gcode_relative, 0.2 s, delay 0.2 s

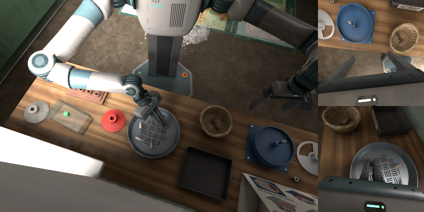R 574 6 21, 33 52 -79, 84 -54 0, 11. L 521 433 158, 0 0 -100, 0 -100 0, 128. Base. Camera 847 -25 851, -40 1 -91, -4 100 2

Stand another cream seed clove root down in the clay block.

T1 G91 G1 X-2.4 Y-4.7 Z27.1 A-5.0 B3.5 C-4.2 S8.3
T2 G91 G1 X0.0 Y-0.3 Z0.1
